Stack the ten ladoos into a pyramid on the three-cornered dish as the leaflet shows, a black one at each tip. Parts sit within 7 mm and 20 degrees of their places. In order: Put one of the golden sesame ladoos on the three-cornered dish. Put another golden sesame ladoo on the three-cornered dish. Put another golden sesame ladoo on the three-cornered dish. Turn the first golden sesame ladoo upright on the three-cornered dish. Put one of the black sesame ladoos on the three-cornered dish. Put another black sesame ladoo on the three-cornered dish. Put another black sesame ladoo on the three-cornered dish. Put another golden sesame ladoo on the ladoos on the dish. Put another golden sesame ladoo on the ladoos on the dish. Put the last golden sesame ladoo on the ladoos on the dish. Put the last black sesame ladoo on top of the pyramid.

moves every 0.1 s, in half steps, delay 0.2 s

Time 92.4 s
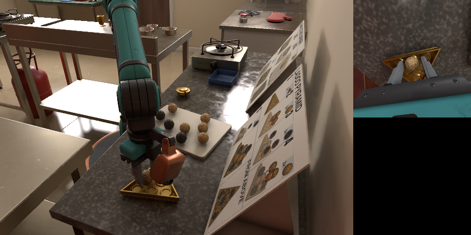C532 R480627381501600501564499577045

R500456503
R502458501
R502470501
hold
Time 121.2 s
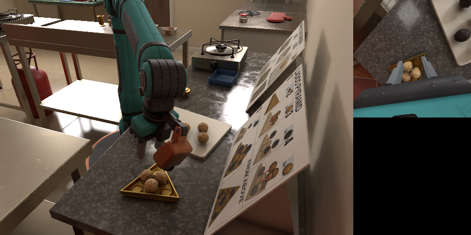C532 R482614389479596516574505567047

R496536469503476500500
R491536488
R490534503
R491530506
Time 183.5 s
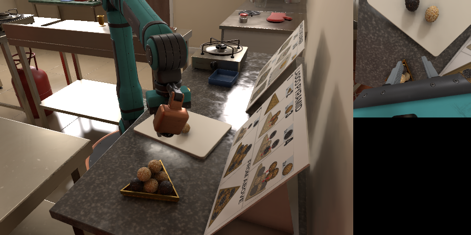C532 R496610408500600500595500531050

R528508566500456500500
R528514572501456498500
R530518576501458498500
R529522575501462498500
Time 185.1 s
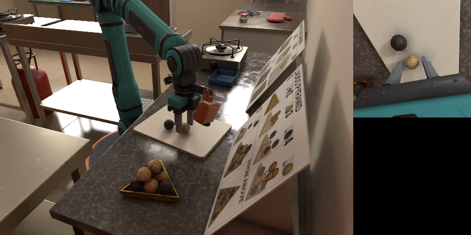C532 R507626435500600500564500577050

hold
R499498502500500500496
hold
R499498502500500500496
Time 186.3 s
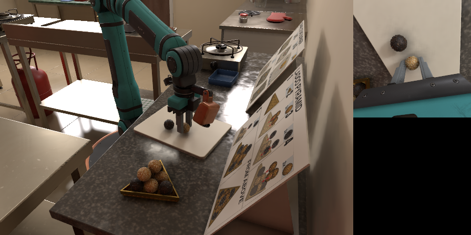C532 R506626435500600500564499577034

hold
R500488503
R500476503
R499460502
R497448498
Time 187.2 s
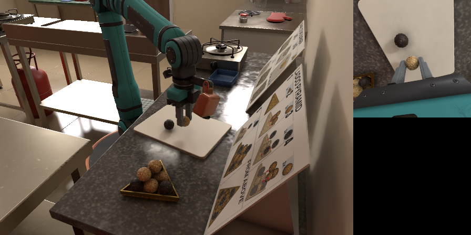C532 R506618434501600500564500577034

R476470416
R473476409
R472480408
R469482409
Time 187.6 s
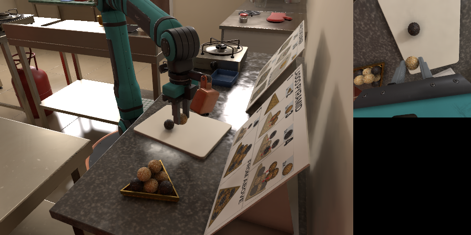C532 R503610422501600500564499577034

R469486409
R469488409
R472492408
R472496408
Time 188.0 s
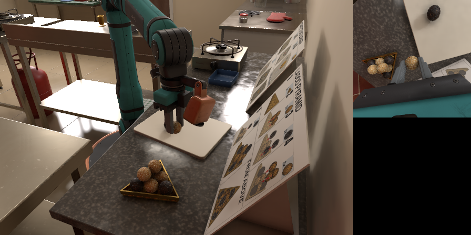C532 R498607406501600500564499577034

R472498408
R472500411
R473506417
R475514423
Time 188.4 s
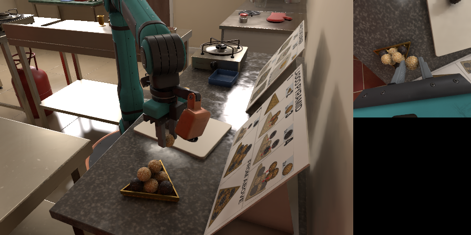C532 R494607390501600500564499577034

R481526443
R487536465
R492538484
R496536495
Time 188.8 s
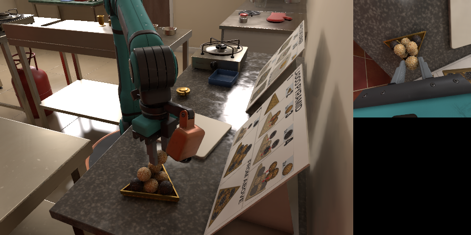C532 R489609376501600500564499577034

R500530500
R502528501
R502522501
R500518503
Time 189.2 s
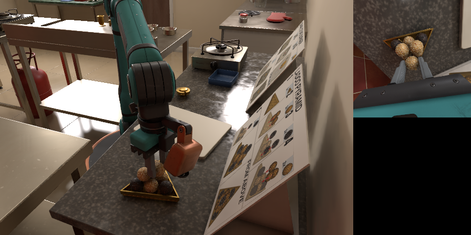C532 R489616374501600500564500577034

R499514502
R499510502
hold
hold
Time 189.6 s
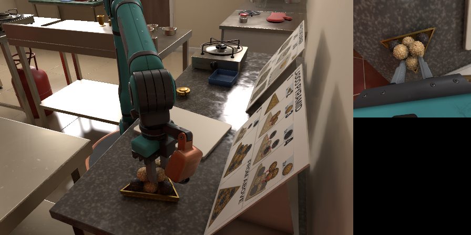C532 R489620374501600500564500577034

hold
R500500503
R500502503500500500515
R500502503500500500510
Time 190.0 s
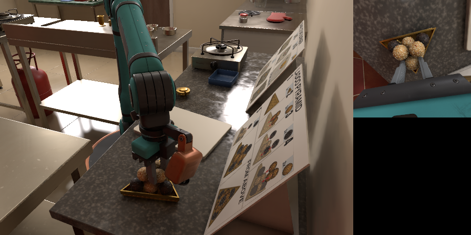C532 R489620374501600500564500577034

hold
R499498502
R499496502
R499492502
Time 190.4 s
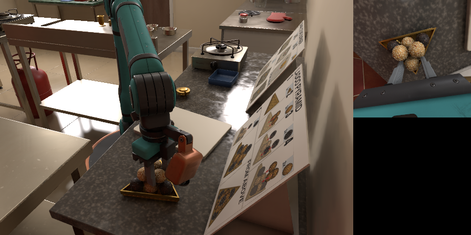C532 R489621374501600500564500577044

R499486502
R499478504
R499472504
R500466503
R499460502
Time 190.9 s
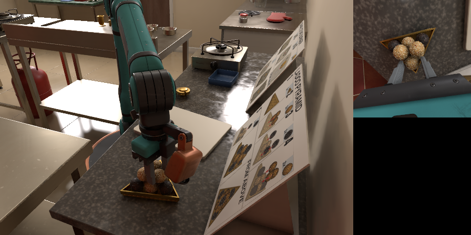C532 R489619374501600500564500577044

R499458502
R499462502
R500474503
hold
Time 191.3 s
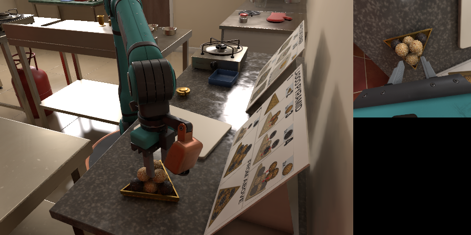C532 R489613374501600500564500577044

hold
hold
hold
R499492514
R501488531500500500506
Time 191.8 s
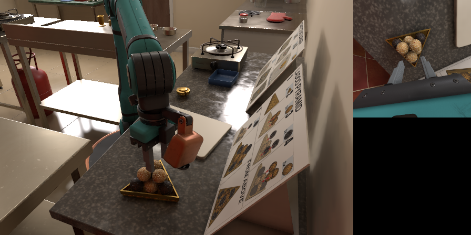C532 R489610374501600500564500577044

R503486552
R505490569
R506496588
R506498602
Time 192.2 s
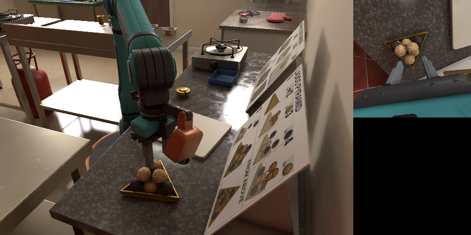C532 R489609378501600500564500577050

R507500613
R509500614
R509502614
R507502613
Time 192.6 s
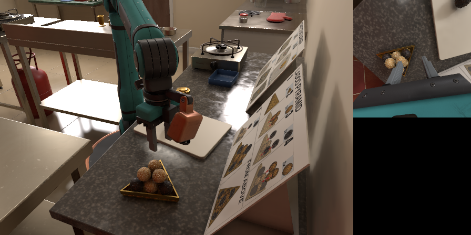C532 R490609395501600500564500577050

R504506614
R505508612
R507514610
R509520607
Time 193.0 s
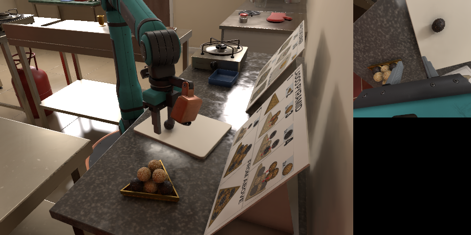C532 R492610414501600500564500577050

R508526596
R506532582
R505538556
R502542534
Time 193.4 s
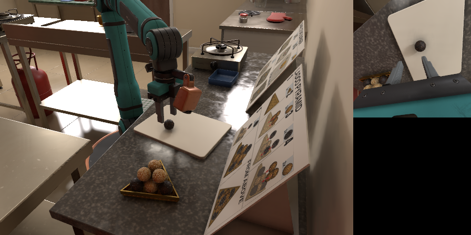C532 R493613433500600500564500577050

R501540516
R500536507
R500528503
R500524503
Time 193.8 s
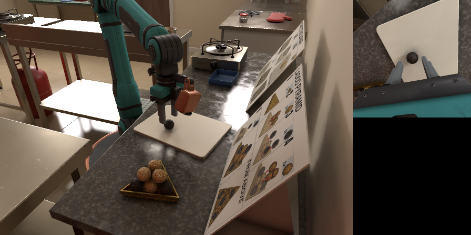C532 R493620440501600500564500577050

R500518503
R500514503
hold
hold
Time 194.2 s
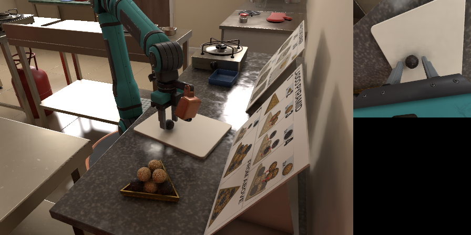C532 R494625440501600500564499577050

hold
R499498502
hold
R499498502500500500496
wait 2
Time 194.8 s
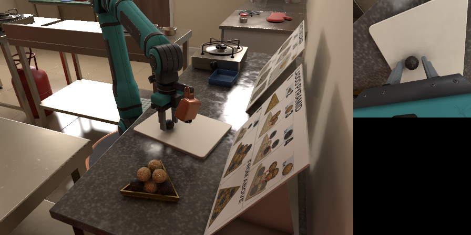C532 R494626440501600500564499577050

R499498502500500500496
hold
R500498503500500500496
hold
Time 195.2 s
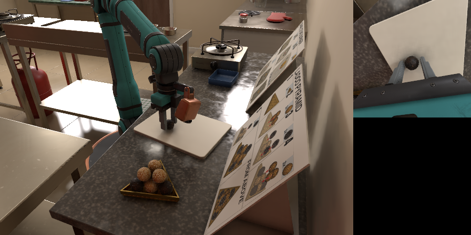C532 R494626440501600500564499577042

R500498503500500500496
R499498502
R499498502500500500496
hold
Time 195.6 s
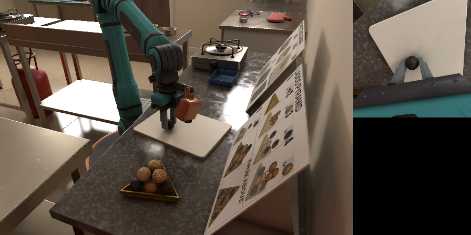C532 R494626440501600500564499577034

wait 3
R500488500
R500476500
R499460502
R500450500
R498440489
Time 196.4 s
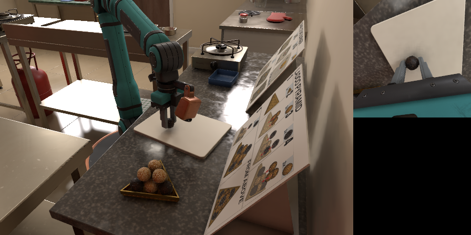C532 R494624440501600500564499577034

R496438472
R493444450
R489454432
R488464420
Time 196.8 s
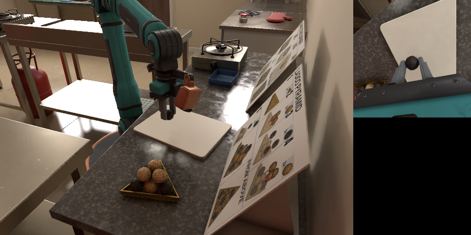C532 R493614437501600500564499577034

R485468414
R484474412
R485480411
R486484409
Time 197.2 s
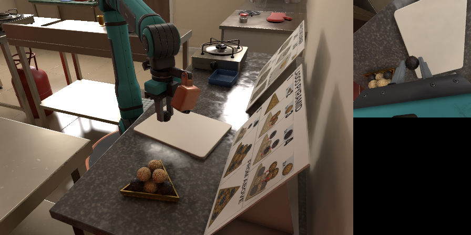C532 R491608423501600501564499577034

R487484408
R487486408
R486490409
R485494411
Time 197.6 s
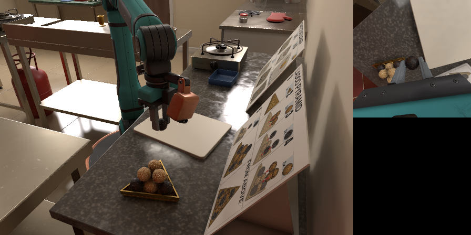C532 R489605407501600501564499577034

R484498412
R486502416
R486504422
R490508434
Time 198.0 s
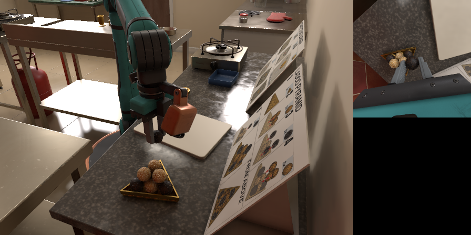C532 R487604391501600501564499577034

R491512446
R495518464
R497524478
R499524492
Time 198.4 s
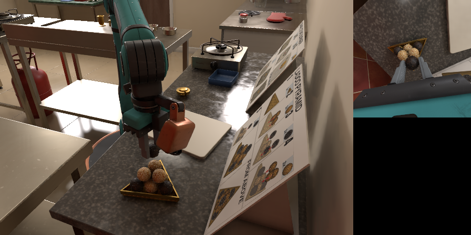C532 R485606379501600501564499577034

R498524499
R502522501
R502518501
R502514501
